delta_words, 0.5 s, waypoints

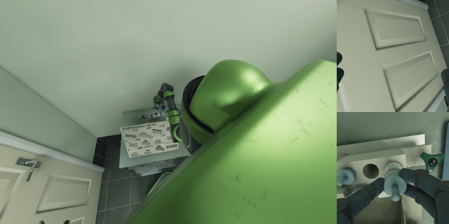R -74 803 597, 2 100 1, 98 -2 21, 16, tips 0 -16 144, 12 16 145, -12 17 146. L -570 808 -163, -65 71 28, 65 71 -27, 126, tips 0 75 145, 12 -74 147, -12 -74 147. Base. Head -52 55. Camera 992, 0 82 57, 100 0 0

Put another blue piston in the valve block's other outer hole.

R down 25 away 1 tipaway 0 close 15t500509497i500494498m500490497 L right 0 B500500500 E500500
